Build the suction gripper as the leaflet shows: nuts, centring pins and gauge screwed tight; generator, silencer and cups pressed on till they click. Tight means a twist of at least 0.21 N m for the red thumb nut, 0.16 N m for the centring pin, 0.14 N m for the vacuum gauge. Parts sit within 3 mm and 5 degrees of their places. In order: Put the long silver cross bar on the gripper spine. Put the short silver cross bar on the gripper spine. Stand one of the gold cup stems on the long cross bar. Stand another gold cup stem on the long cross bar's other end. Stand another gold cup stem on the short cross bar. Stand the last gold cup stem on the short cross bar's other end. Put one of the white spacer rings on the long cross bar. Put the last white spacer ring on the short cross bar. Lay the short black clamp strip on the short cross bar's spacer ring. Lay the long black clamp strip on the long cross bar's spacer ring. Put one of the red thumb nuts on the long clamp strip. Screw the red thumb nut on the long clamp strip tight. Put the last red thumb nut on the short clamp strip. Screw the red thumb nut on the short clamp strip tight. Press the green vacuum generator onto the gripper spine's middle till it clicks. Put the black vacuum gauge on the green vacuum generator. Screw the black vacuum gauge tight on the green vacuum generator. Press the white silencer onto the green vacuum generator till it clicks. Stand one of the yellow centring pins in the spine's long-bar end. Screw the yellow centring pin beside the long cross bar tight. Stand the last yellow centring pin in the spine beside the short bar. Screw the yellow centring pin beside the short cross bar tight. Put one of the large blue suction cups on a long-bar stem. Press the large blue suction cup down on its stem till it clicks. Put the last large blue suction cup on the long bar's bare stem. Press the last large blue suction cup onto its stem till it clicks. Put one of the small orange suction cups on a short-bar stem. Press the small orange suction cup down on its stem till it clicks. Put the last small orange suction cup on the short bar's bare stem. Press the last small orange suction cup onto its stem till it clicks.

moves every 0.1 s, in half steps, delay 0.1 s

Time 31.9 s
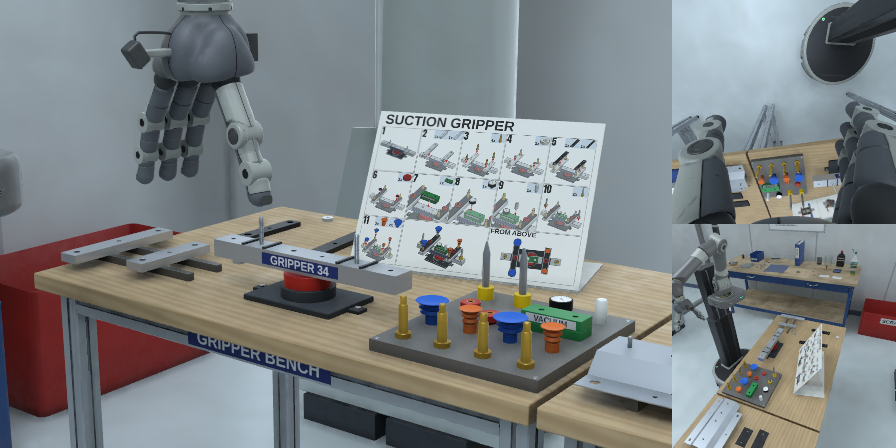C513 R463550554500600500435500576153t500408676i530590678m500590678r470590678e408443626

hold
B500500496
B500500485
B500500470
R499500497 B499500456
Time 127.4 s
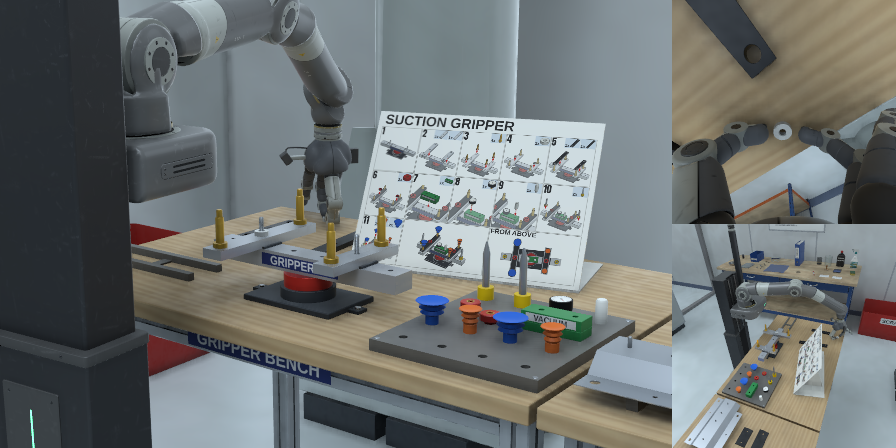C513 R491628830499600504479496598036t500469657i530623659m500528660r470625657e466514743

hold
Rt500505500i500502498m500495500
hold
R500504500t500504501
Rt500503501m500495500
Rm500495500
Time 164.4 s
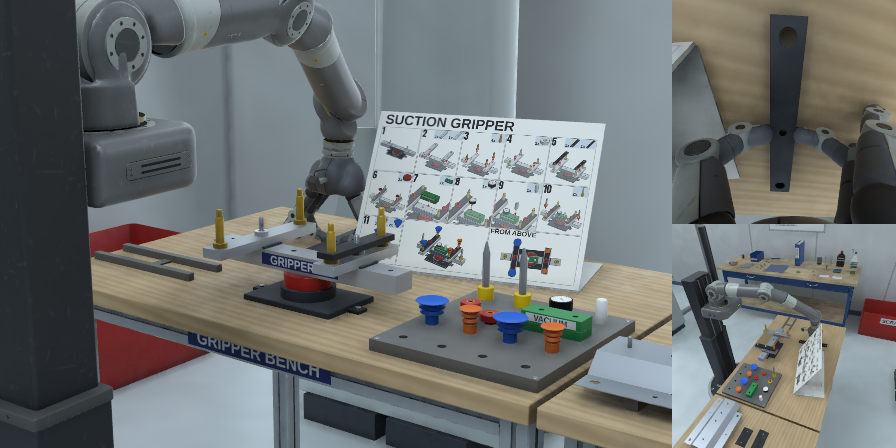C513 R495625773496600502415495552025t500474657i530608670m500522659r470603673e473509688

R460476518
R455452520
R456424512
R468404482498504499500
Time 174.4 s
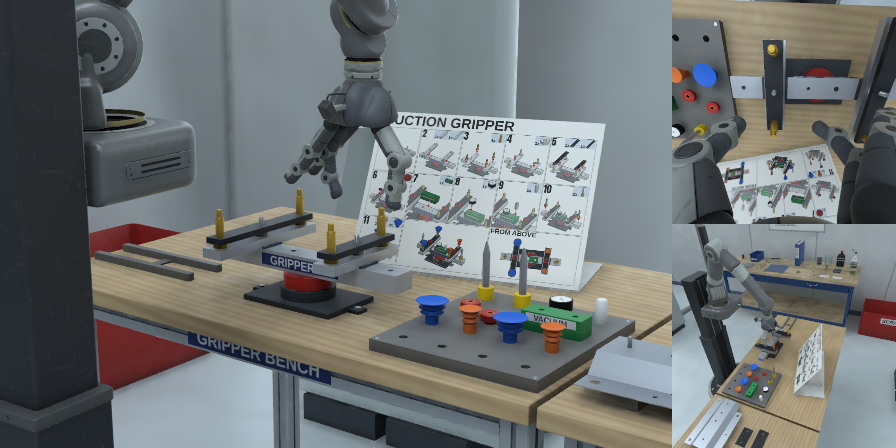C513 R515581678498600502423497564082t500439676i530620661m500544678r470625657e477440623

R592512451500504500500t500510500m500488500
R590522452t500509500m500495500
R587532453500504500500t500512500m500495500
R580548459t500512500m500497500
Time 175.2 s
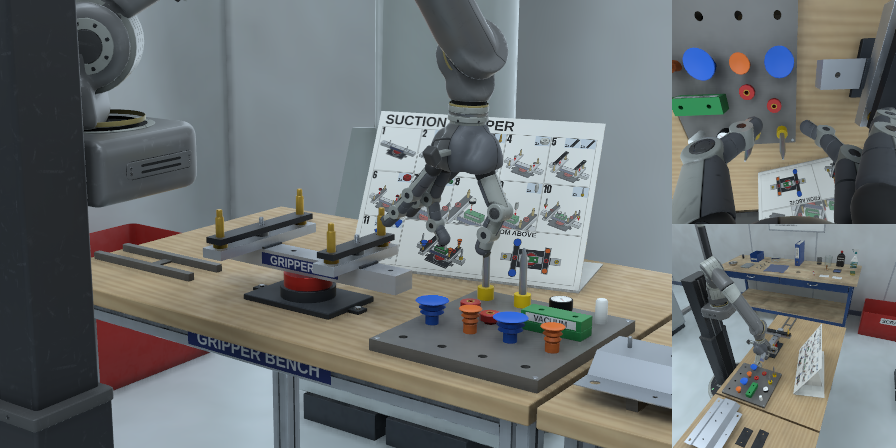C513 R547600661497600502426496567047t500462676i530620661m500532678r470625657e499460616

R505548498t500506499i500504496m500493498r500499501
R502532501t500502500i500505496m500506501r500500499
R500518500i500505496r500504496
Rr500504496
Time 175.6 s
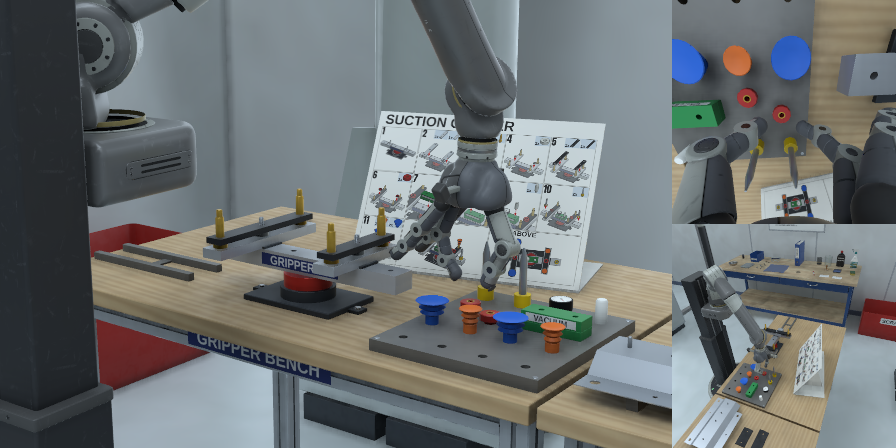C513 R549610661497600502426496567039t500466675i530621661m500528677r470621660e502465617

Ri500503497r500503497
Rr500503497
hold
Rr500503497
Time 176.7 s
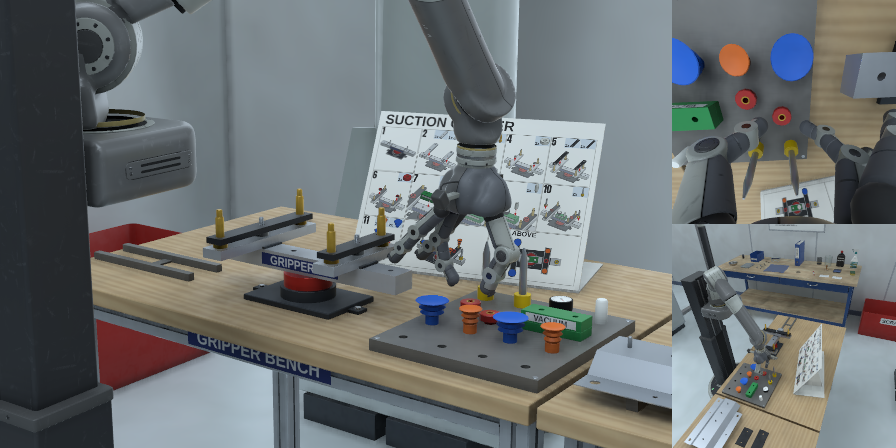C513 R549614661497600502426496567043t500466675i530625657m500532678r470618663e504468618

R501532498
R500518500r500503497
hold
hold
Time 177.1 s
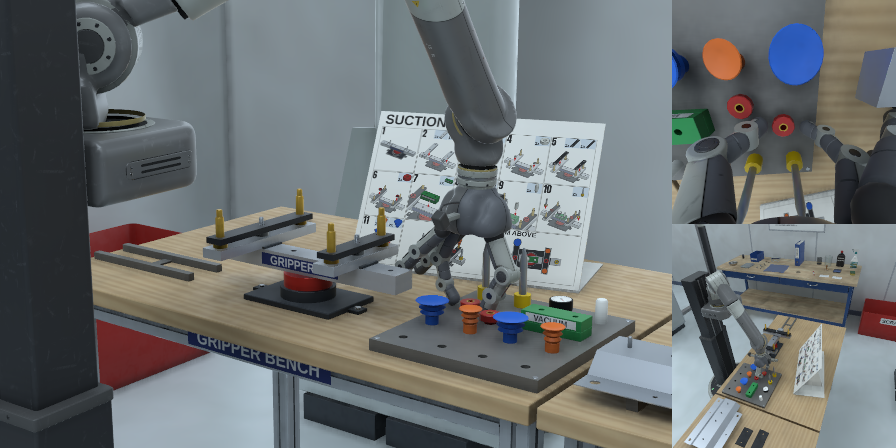C513 R549619661498600502427497568043t500466675i530625657m500532678r470624658e505471620

Rt500503501m500497501
Rt500504500m500496500
Rm500495500
Rt500505500m500495500
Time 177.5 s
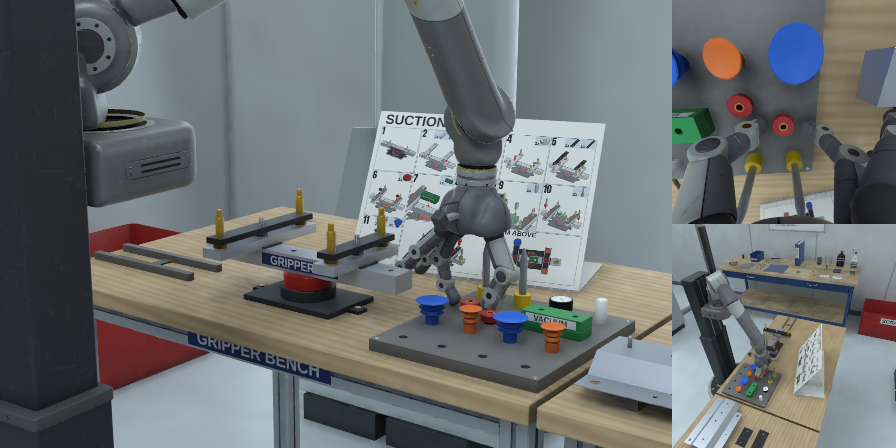C513 R549619661498600502427497568039t500467676i530625657m500529678r470624657e505471620

Rm500495500
Rt500504500m500495500
Rt500504500m500495500
Rt500505500m500495500
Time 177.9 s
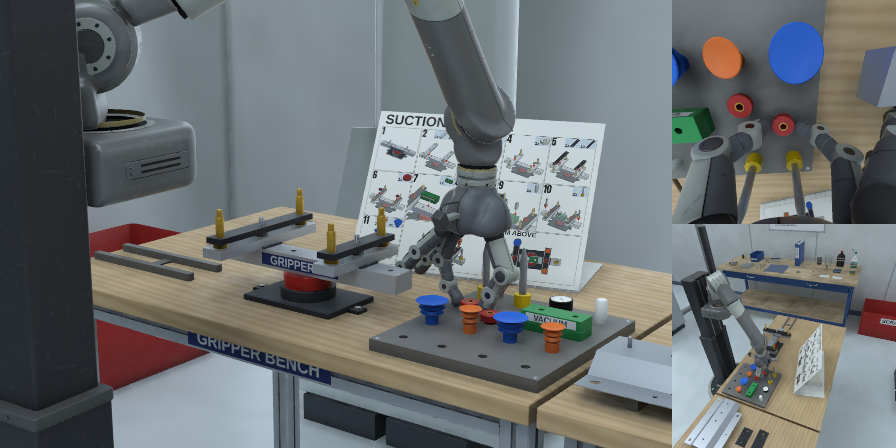C513 R549619661498600502427497568030t500471676i530625657m500524678r470624657e505471620

Rt500503499m500495498
Rt500510497i500494505m500484494r500494505
Rt500517494i500493506m500474489r500493506
Rt500519493i500493506m500473488r500493506
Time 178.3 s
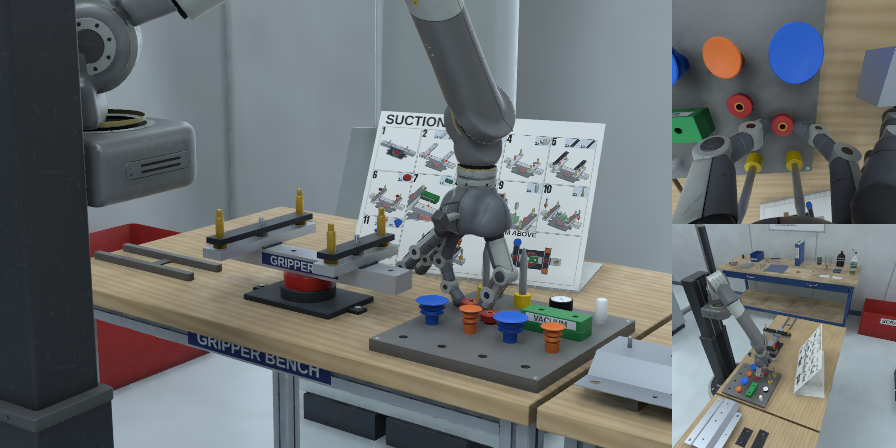C513 R549619661498600502427497568026t500472675i530621660m500522677r470621660e505471620

Rt500520493i500492506m500473488r500492506
Ri500492506r500492506
Ri500492506r500492506
Rt500518494i500492505r500492505
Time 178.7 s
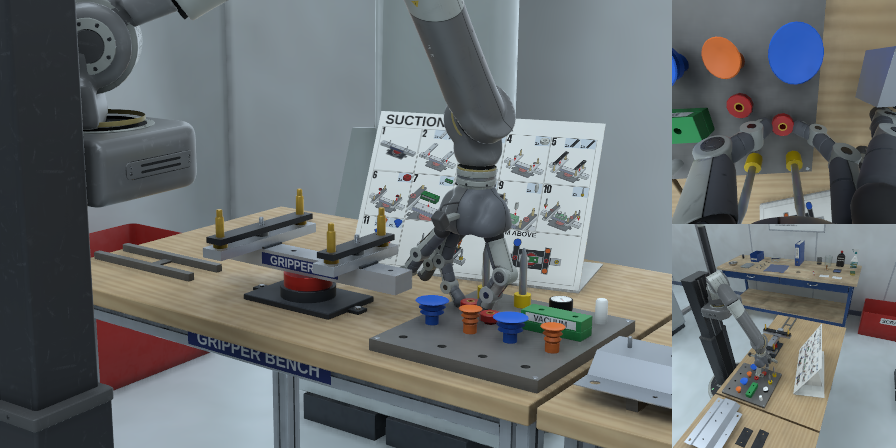C513 R549619661498600502427497568025t500473675i530612667m500521677r470612667e505471620

Ri500492505r500492505
R498496499i500492505r500492505
R498476499i500492505r500492504
R500450500t500513496i500493504m500480493
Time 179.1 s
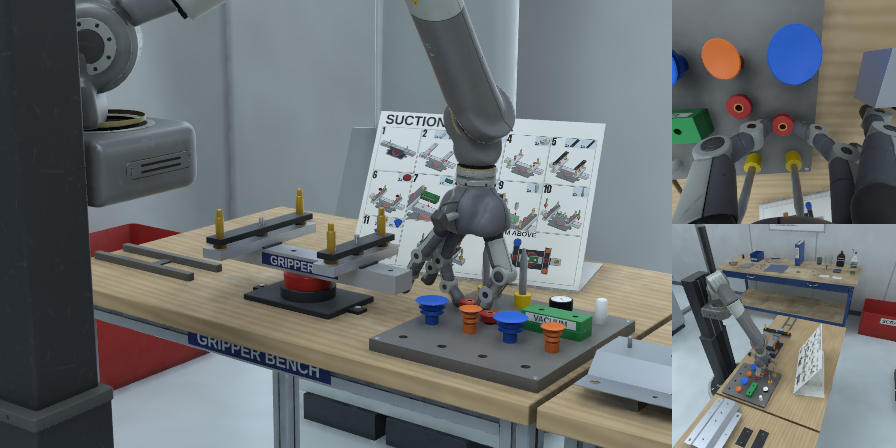C513 R549617661497600502427497568025t500473675i530603673m500521677r470602673e504469619

R500418500t500508498i500496502m500488496r500495502
R500396500500498500500r500495502
R495388502499490502500t500510497i500499500m500485494
R485388508499482502500t500513496i500499500m500482493
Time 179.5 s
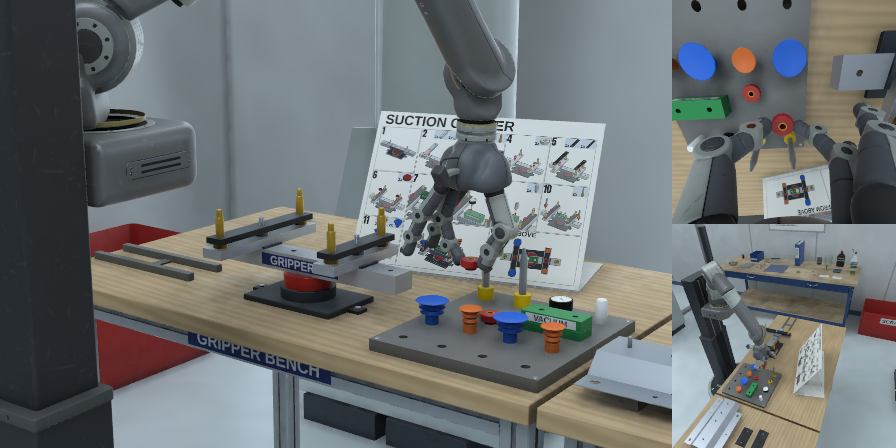C513 R548592661498600502423497564026t500472675i530598675m500522678r470595676e496456615

R460402523499474502500t500515495i500498500m500479492e448442484
R431422538499468502500t500516495i500497501m500476491e448448493
R408454549500464500500t500518494m500474489
R396482554500464500500t500519493m500472488
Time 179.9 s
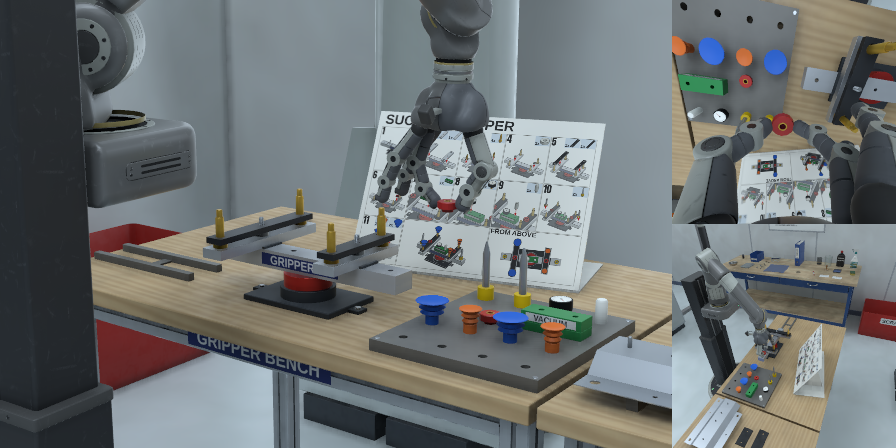C513 R534578668498600502411497546026t500473675i530595676m500522678r470595676e484444613

R392498557499466502500
R392500559499470502500t500516494m500476490
R392500557499472502500t500514495i500499500m500478491r500499501
R392498554499472502500t500508498i500498501m500487496r500498501
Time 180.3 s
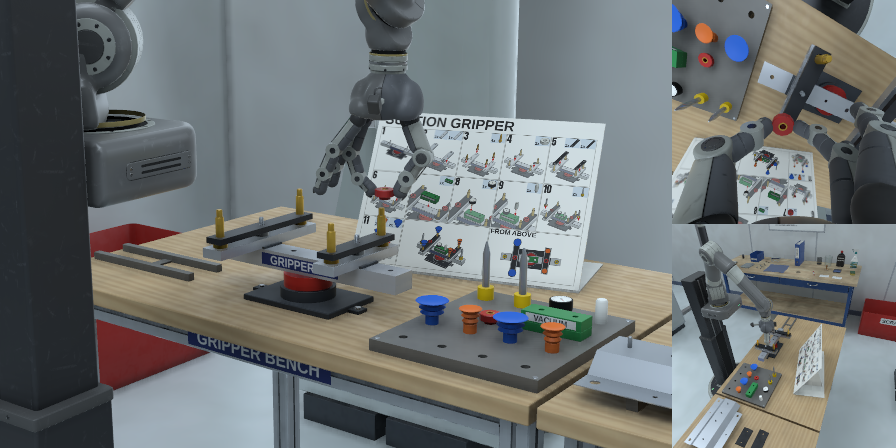C513 R510578681497600501403497524026t500473675i530595676m500522678r470595676e477439620

R391500556500470500500m500488496
R393500555500472500500i500500501m500486495r500499500
R392500557501470503500i500501500m500487496r500501500
R393502555501470503500
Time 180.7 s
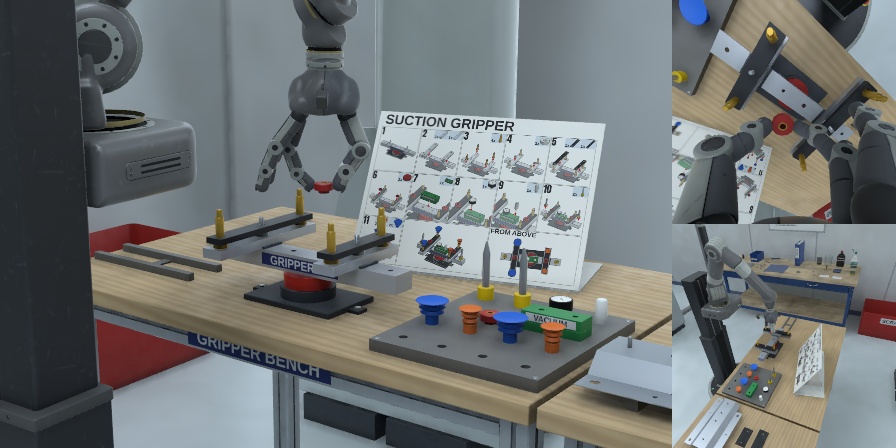C513 R486578694497600500400497501027t500473676i530594677m500522678r470593677e471437628

R399508553499470502500
R408518549499470502500
R438536532502478501500
R472548516502490501500t500509497m500486495
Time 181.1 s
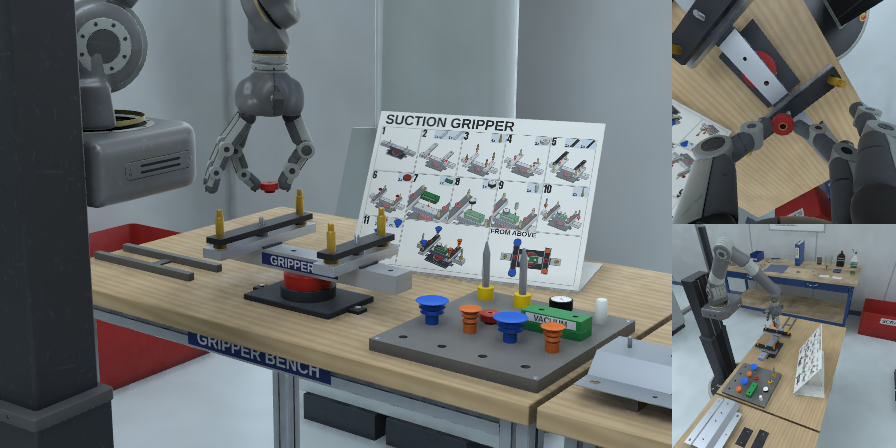C513 R467583704497600499402497480027t500473676i530594677m500522678r470595677e469440639

R492540503t500511496m500483493r500500499
R500526500t500513496m500480492
Rt500515495m500477491
R500502500t500510497i500499500m500485495r500499500
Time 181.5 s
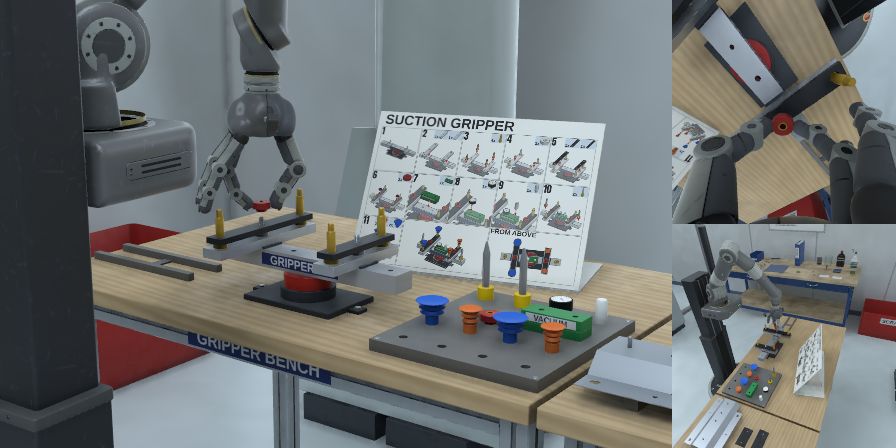C513 R465589704497600499402497479026t500473675i530594677m500522678r470594676e471443643

Rt500508498m500488496
Rr500500501
Ri500501499m500487496r500501500
hold
hold
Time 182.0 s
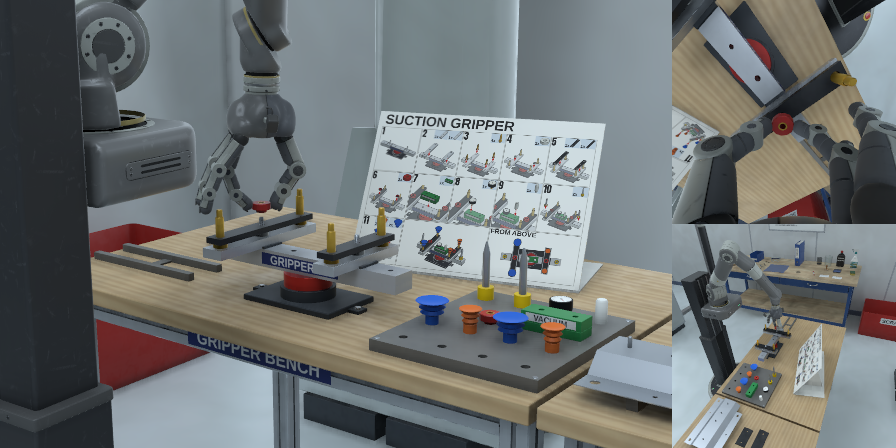C513 R465589704497600499402497479027t500473676i530594676m500522678r470594676e471443643

R500504500
R499508502501498498500
R499508502
R498508499501500498500
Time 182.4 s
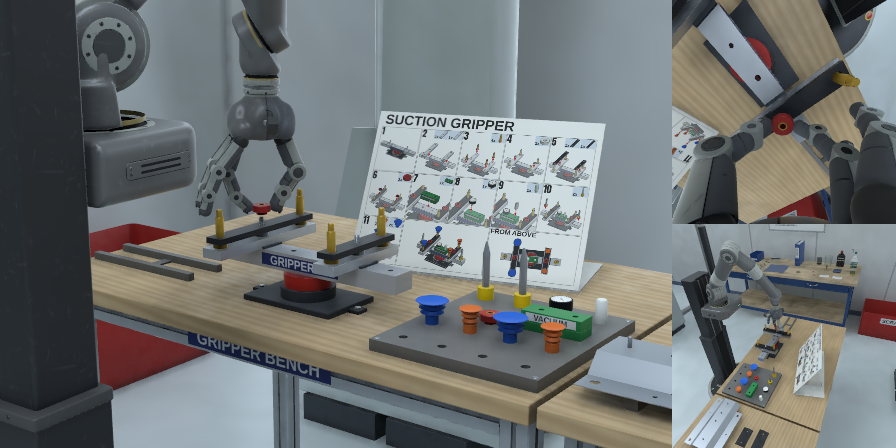C513 R465591704497600500402497478027t500473676i530594676m500522678r470594676e471444644

R498508499
R500508500
hold
hold
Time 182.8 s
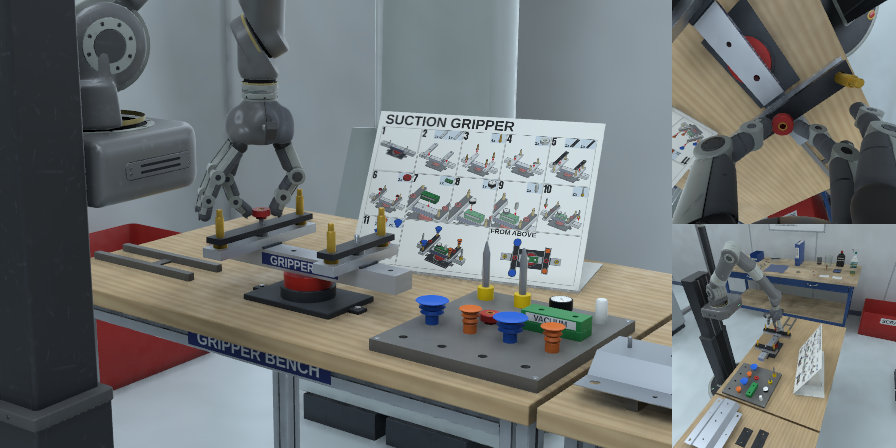C513 R465592704498600500402498478027t500473676i530594676m500522678r470594676e471444645

hold
R500506500
R500512500
hold
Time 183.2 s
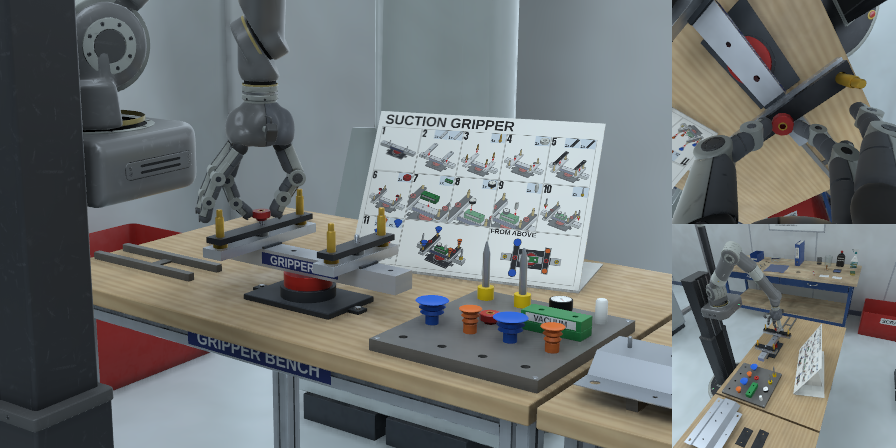C513 R465594704498600500402498479027t500473676i530594676m500522678r470594676e472445646

hold
Rt500510497m500484494
Rt500508497m500487495
R500502500500506500500
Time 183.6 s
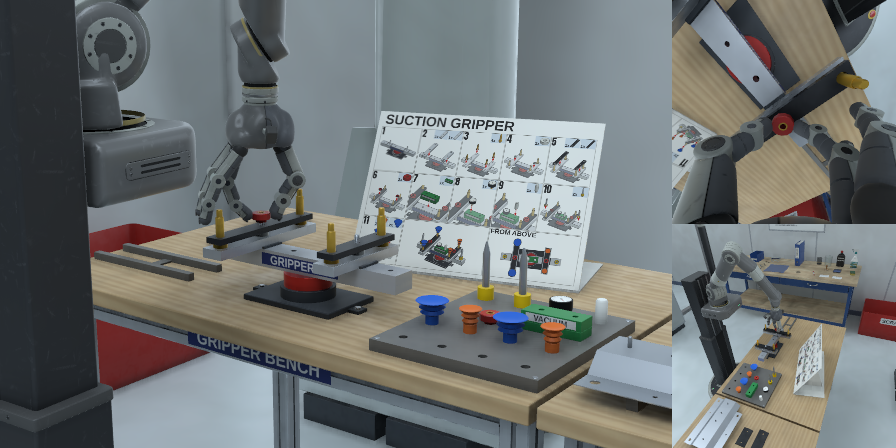C513 R465594704498600500402498479026t500473676i530594676m500522678r470594676e472445646

R500500500500540500500m500487496
R502500501500578500500
R503500499500592500500t500511497m500485495
R501500498500594500500t500512496m500481493
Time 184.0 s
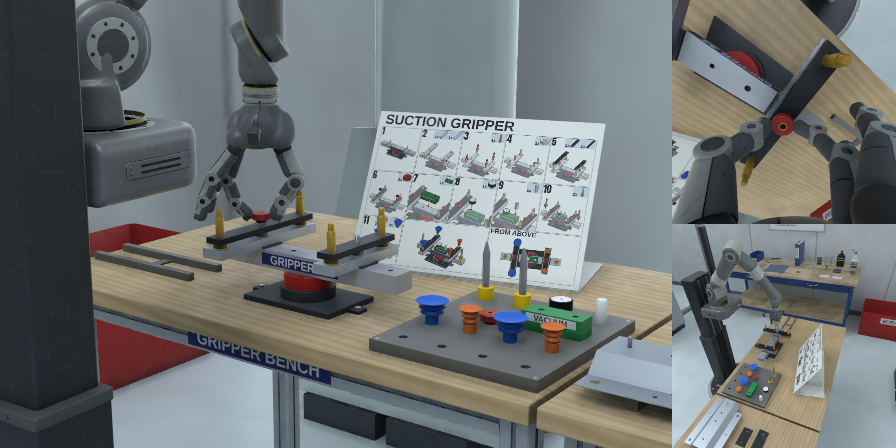C513 R466594705498600501404498527027t500473675i530594676m500522678r470594676e467443648

R501500498500594500500t500514496m500478492
R500500500500594500500t500516494m500476490
R501500498500594500500t500518494m500473489
R501500498500594500500m500472488
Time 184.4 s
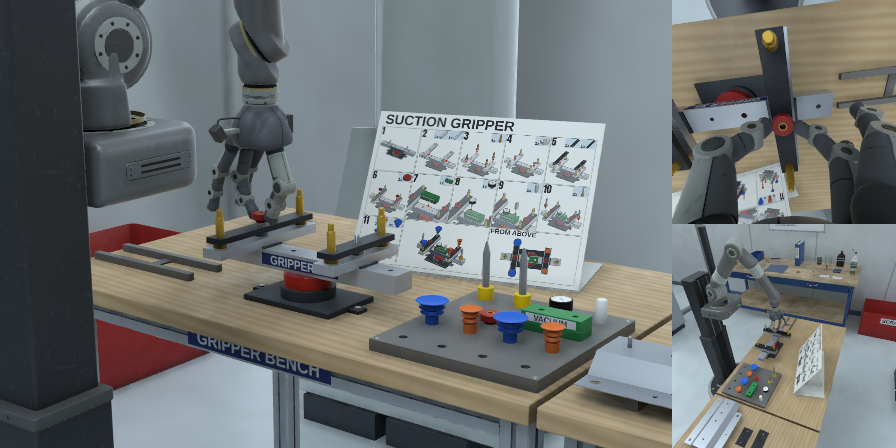C513 R466594705499600502447497585026t500473675i530594676m500522678r470594676e460441651

R501500498500592500500
R501500498500586500500
R500500500498552499500
R500500500498516499500
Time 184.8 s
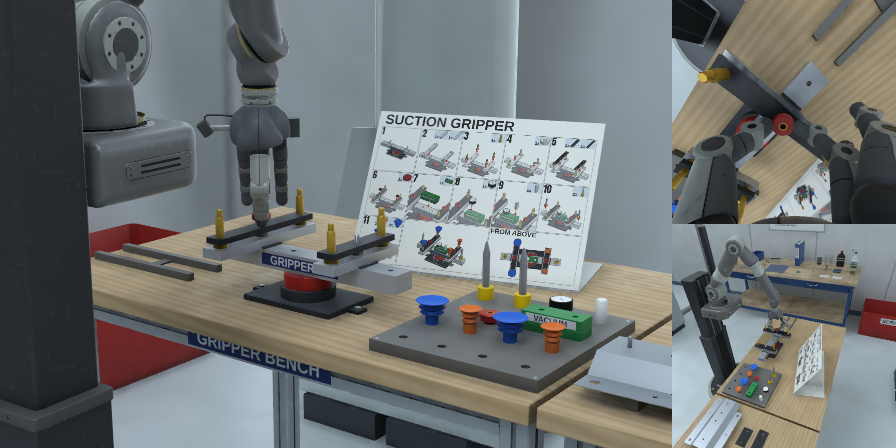C513 R466594704501600502504498600025t500473675i530594676m500522678r470594676e453440654

R500500500500502500500
Rt500516494m500475490
Rt500510497m500484495r500499500
Rt500503499m500494498r500499500
R500500500500498500500t500499500m500501500r500501500
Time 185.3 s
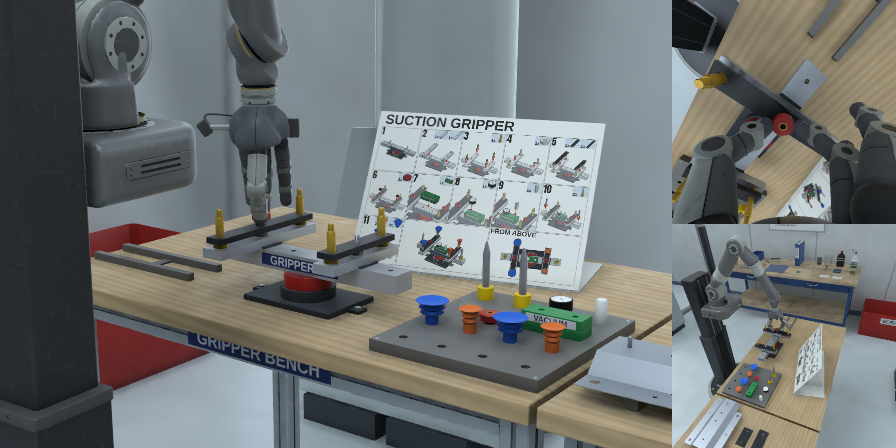C513 R466594704501600502505498600026t500473675i530594676m500522678r470593676e453439654

Rt500498500m500502500r500501500
R500500500500490500500t500497500m500502500
R498500499500458500500t500498500
R498502499500422500500i500502499m500502500r500502499
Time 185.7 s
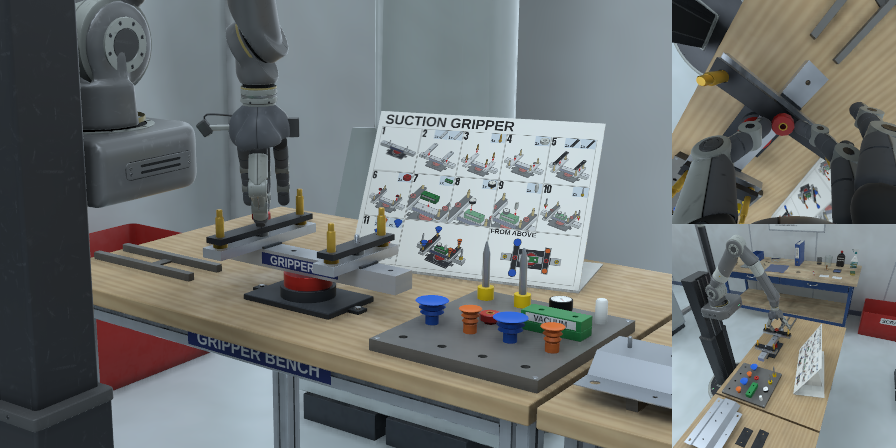C513 R466594704500600502490498599032t500470676i530594676m500525678r470595676e455440653

R500502500500406500500t500501500i500510495m500503500r500510495
R499500502502404501500t500501500i500519490r500517491
R497500501501402503500i500520488r500517490
R498500499500402500500t500499500i500518488r500516489
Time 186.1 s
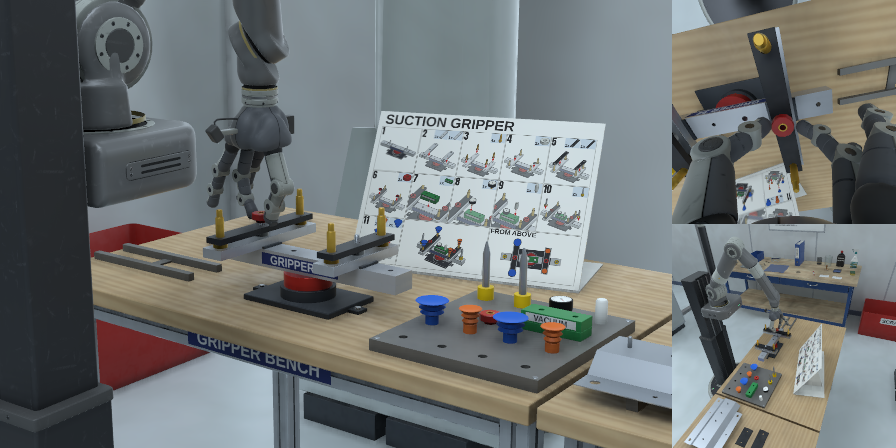C513 R465594704498600502424497565034t500470676i530611668m500527678r470609669e463442649

R501500498500402500500r500512491
R498502499499402502500
R500502500499402502500i500504497r500506495
R501502498500410500500i500503497r500504497
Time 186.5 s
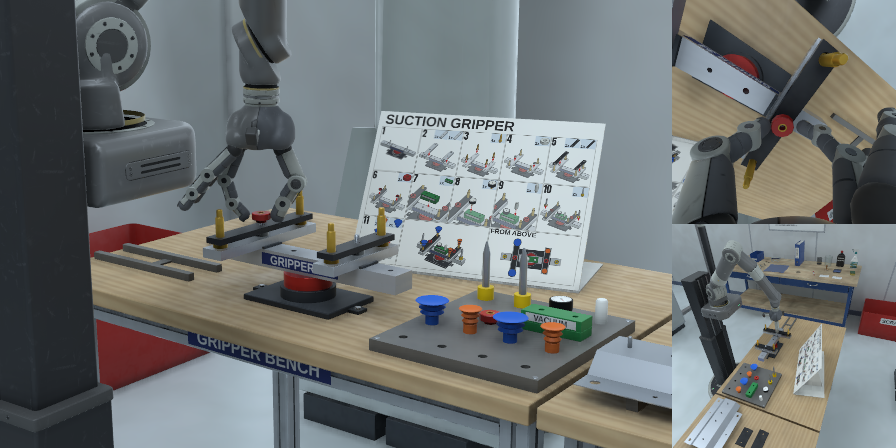C513 R465594704496600500400496494035t500469676i530622660m500528678r470621660e471445646

R500500500500446500500
R498500499500484500500i500502498r500502499
hold
hold
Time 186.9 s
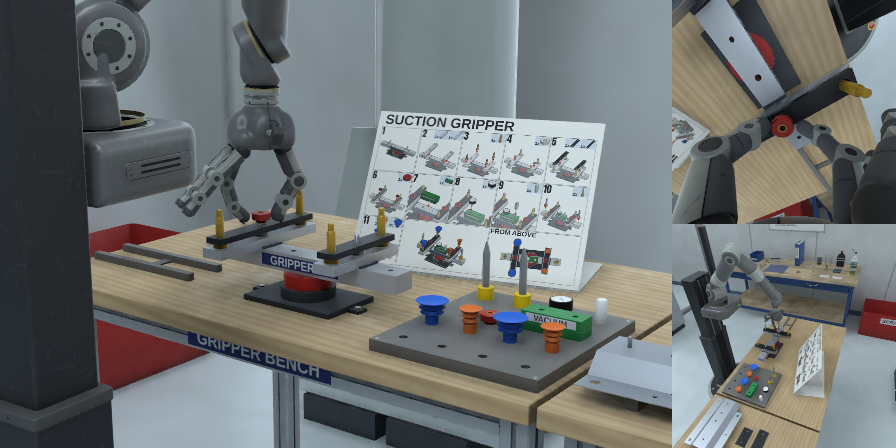C513 R465594704497600499405497470035t500469676i530625657m500528678r470623658e474446646

Rt500504500m500496500r500501499
Rm500495500
R500500500500502500500t500504500m500496500
R500500500500510500500t500501500i500499501m500497499
R500500500500548500500t500507498i500495504m500489496r500499501
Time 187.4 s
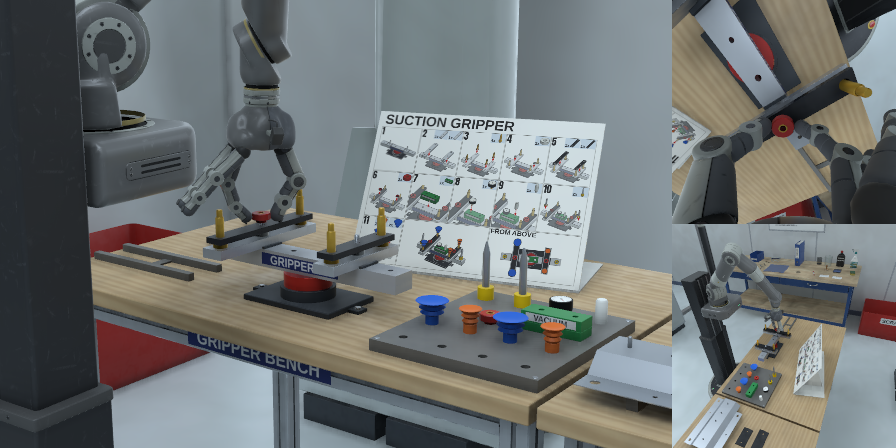C513 R466594704497600499404497472030t500472676i530625657m500524678r470623659e473446646

R500500500500590500500t500514495i500493506m500478491r500495504
R499498502500606500500t500518493i500492506m500474489r500492507
R499498502500608500500i500492506r500491507
R500498500500608500500t500519493i500492506m500474489r500492506
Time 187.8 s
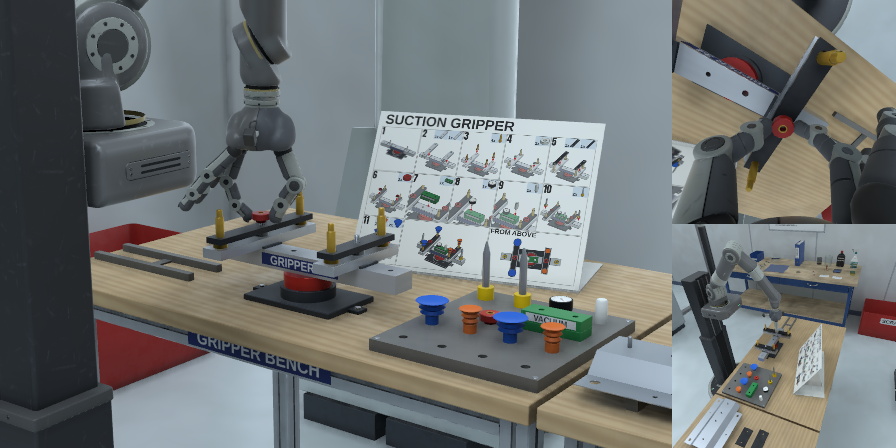C513 R465594704497600501408497538025t500473675i530617663m500521677r470617663e466443649

R500498500500610500500i500492505r500492506
R502498501500612500500i500492505r500492505
R502498501500608500500t500518494i500492505
R502498501500568500500i500492505r500498501
